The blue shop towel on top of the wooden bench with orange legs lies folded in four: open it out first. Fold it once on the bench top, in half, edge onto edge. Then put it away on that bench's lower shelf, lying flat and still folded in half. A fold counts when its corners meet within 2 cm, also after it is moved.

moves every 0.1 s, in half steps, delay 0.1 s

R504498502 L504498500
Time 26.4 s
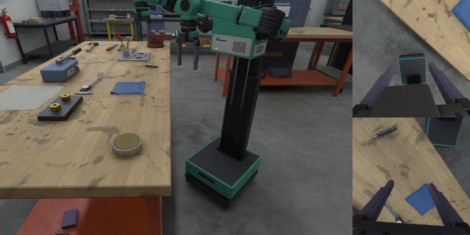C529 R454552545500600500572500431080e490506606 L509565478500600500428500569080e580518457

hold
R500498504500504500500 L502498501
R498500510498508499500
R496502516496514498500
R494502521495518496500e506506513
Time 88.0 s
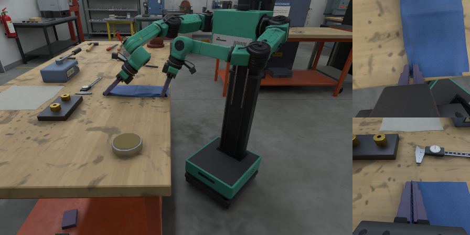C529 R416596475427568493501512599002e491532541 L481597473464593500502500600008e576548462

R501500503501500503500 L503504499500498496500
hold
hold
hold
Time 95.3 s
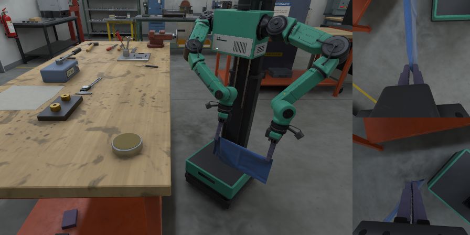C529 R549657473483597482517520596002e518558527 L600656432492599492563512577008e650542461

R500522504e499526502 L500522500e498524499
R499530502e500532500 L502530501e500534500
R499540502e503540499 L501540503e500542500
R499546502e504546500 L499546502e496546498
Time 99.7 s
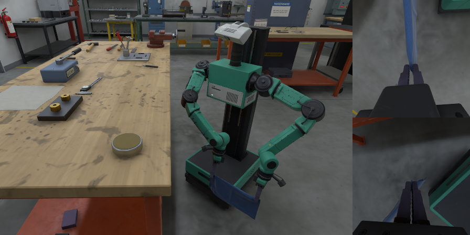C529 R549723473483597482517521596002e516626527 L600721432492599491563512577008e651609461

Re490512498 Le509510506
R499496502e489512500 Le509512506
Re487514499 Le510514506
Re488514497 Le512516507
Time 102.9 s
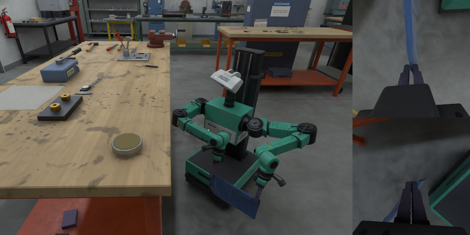C529 R549722474483597483517520596002e503658528 L600721432492599491563512577008e666651479

Re500510500 Le502520501
hold
Re500508500 Le500512500
R499500502 L499500502
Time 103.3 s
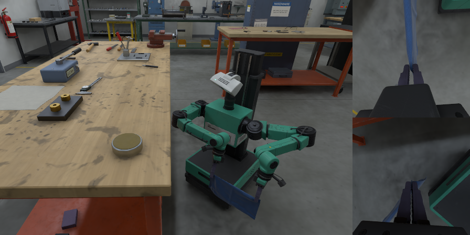C529 R549722473483597483517520596002e503659528 L600721432492599491563512577008e667655479

hold
hold
L502500501
hold
hold
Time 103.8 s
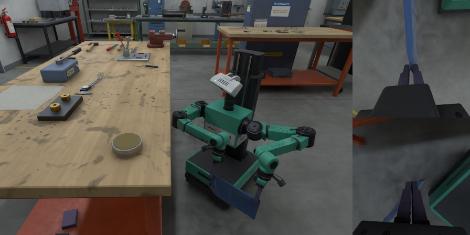C529 R549722473483597483517520596002e503660528 L600721432492599491563512577008e667656479

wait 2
Le499512497
Le503520499
Le502526496
Le502524496
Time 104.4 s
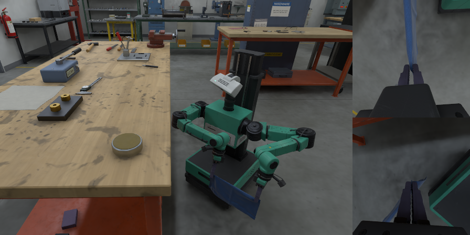C529 R549723473483597482517520596002e503661528 L600722432492599491563512577008e667658479

Le500522496
R487500501 L488498502499498502500
R470500501499500502500 L471498503501498503500
R441500502499502502500 L444500505501498503500
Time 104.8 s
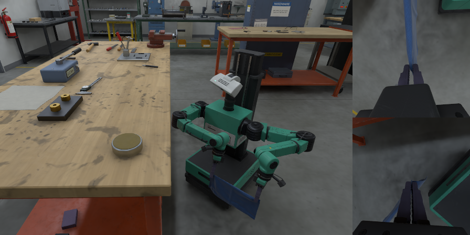C529 R548723473483597482517520596002e502661529 L599721432492599491562512577008e667662478

R414500500498504504500 L417502507500496504500
R394500500496506505500 L401502510501494507500
R385500501496506505500 L392502510501496507500
R383500500498504506500 L390500511501496507500
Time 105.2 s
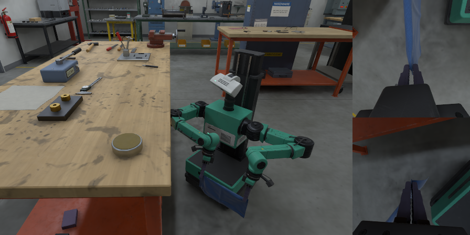C529 R531723473480596481519522596002e494661537 L583722433489599492560513579008e659665467

R383502500498504506500 L388500511501494509500
R383500500498506506500 L388502511501494509500
R383500500498506506500 L388502511503494510500e410516457
R383500500497504507500 L388502511503496510500e410510466
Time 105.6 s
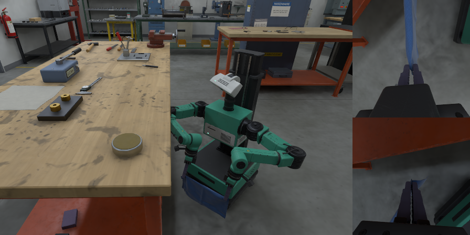C529 R506723473476595481521525595002e486661548 L559723435484598493556515582008e641671454

R383500500495504507500 L388500511501496509500
R383500500495506507500 L390500511501494509500
R385500501495506507500 L390500511500494511500
R390500505495506511500 L393500515500496515500
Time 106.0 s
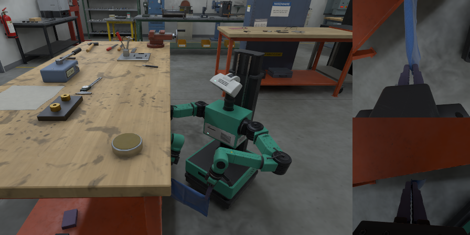C529 R480724472472594480524528593002e483663555 L535723437479598494552516584008e621673447

R394500511494506515500 L397500519501498520500
R400500513493506517500 L402500523501498524500
R401500516492506520500 L406500524499498528500
R402500518493508523500 L408500525499498530500
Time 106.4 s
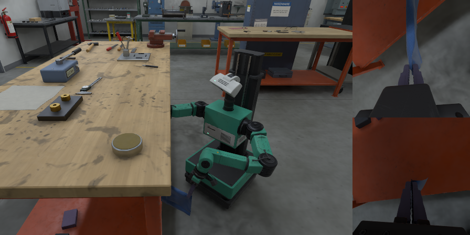C529 R457724474463590477525533591002e481664559 L513724441468594495548521585008e606676448

R404498519493508523500 L407498527499498530500e461516510
R406498520493508523500 L407498527499498530500e456514512
R404500517491508522500 L407500527501498530500
R404500517491506522500 L407500527501500529500
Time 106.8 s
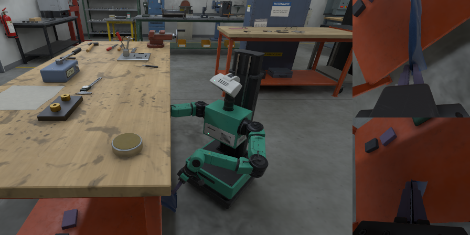C529 R436725478447581475524542588002e480665563 L492724447449586494541530586008e597680450

R404500517493506523500 L408500525499500528500
R404498519493508523500 L408500525499498530500
R404498517491508522500 L408500525501498530500
R404498517491506522500 L409500528501498530500
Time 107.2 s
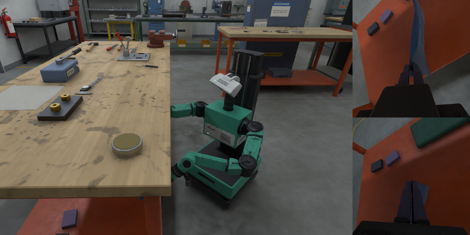C529 R414725481434571475521550584002e480668562 L472724452434574494534537586008e586685455

R407500516491506522500 L410498526499498530500
R412500516492506520500 L415500524498498527500
R419500514492506520500 L422500522499498523500
R441504513493504517500 L442504520500498517500
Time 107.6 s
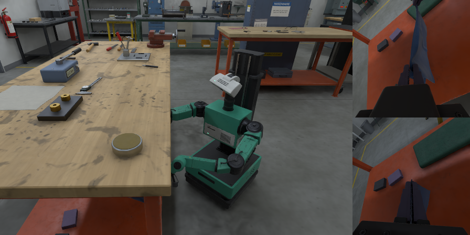C529 R394726485423558474517558580002e482672556 L453725458420560493525543587008e575690465

R469510513495502511500 L466508514499496508500
R492516519499500502500 L491516518499496497500
R507522525504498491500 L507524525501496487500
R520528536509496478500 L517530537502496479500
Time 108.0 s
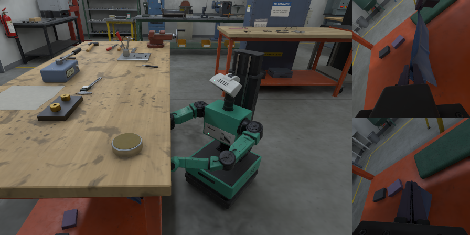C529 R385728488418552474514561578002e485677551 L444727462417555492521544587008e568691473

R526534547513494468500 L522534546502494475500
R528538554511494468500 L526540554500494474500e484496517
R528544554507494473500 L528546554496494477500
R529550555504496480500 L527548556494496483500
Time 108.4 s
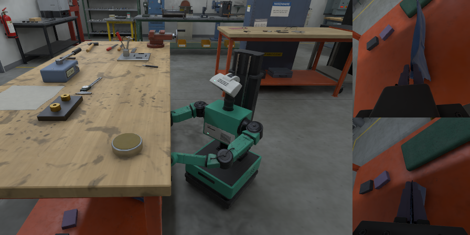C529 R388735496429566476521552583002e482678560 L447734470427567489524540589008e565691476

R529552557500496485500 L527552556492496488500
R528554559496496488500 L527554556490496492500
R529554557496496490500 L526556558490496492500e499520530
R527552556496496490500 L526556558490496492500e494516532
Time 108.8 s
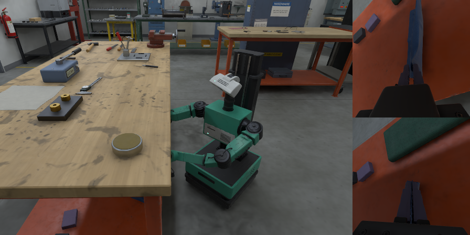C529 R394748510441577475526548584002e480681573 L453747484436575482525542587008e564696481

R527554556494494489500 L527556556490494492500e493518538
R527552556495496491500 L528550554491496494500e494524541
R526544554497496492500 L526544554491496494500e499518540
R525530549498498495500 L524534548
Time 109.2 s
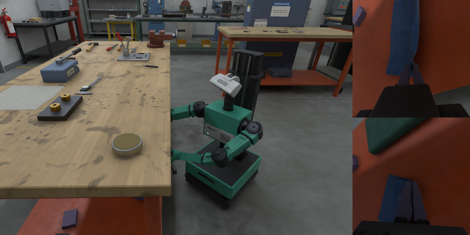C529 R399759521447579470526549583002e481685585 L458758495441577476525546585008e563700488

R522520546497498497513 L521520545496498498507
R518510540 L518510540
R516504535 L516506535
R513502522 L512502524e499498502
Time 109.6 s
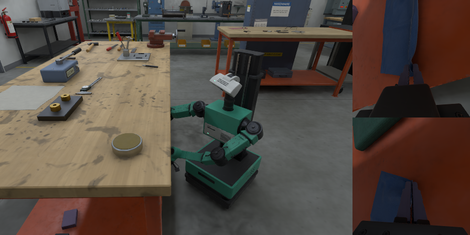C529 R404765532450580468526549583013e483686594 L463765506443577471524549584014e563703494

R507500514 L507498514
R506498507 L504496506
hold
R505492504 L506492502
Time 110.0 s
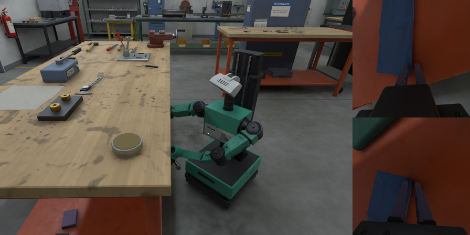C529 R406766536450580468526550583015e484684598 L465765510443577471524549584015e563703494

R510482506 L511484505
R514468508 L515472506
R518456509500500500540 L519460508500500500540
R516440509500500500540 L520442508501500498540
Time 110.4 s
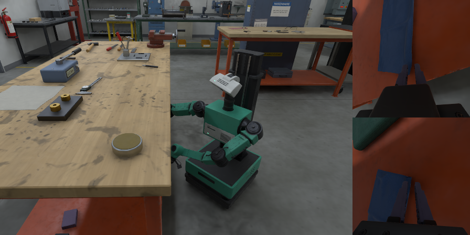C529 R407763537450581468526549583015e484682601 L467762511443577472524549584015e564703492

R514422508500500500537 L517424507500500500540
R511412505 L511414505500500500540e494474478
R509410504 L509412504500500500516e490472483
R507426503 L507428503e489476489
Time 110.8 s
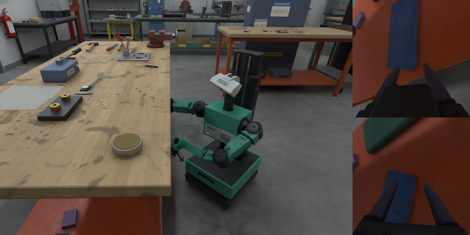C529 R410750539450580468526549583060e486675608 L470750512443577472525548584054e564699486

R506448502 L506450502
R502472501 L502470501
hold
hold
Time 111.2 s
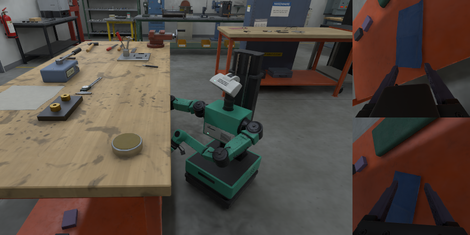C529 R411736540450581468526549583060e488672611 L471736513443578472525548584060e563696484

hold
L502498501
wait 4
R503496499
R503496497
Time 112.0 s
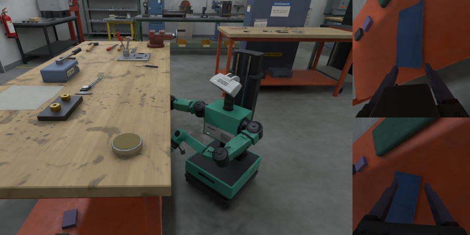C529 R411736540450581468527549583060e488672611 L471735513443577472525548584060e563696484

L501500498
hold
hold
L502498501
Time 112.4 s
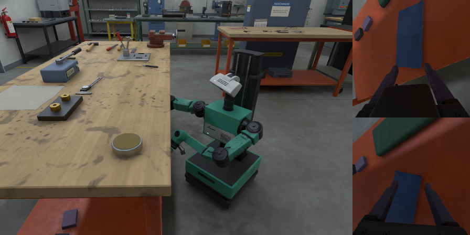C529 R411736539450581468527549583060e488672611 L471736513443577472525548584060e563696484

hold
hold
hold
hold
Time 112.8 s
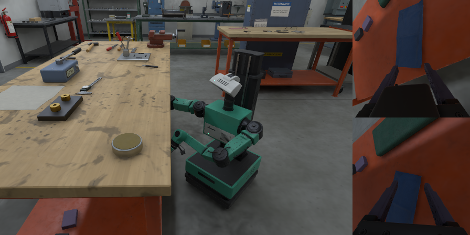C529 R411736539450581468527549583060e488672611 L471736513443577472525548584060e563696484

hold
hold
hold
hold
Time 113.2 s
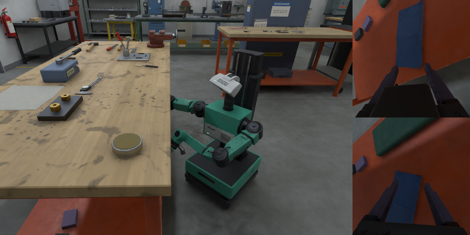C529 R411736539450581468527549583060e488672611 L471736513443578472525548584060e563696484

done
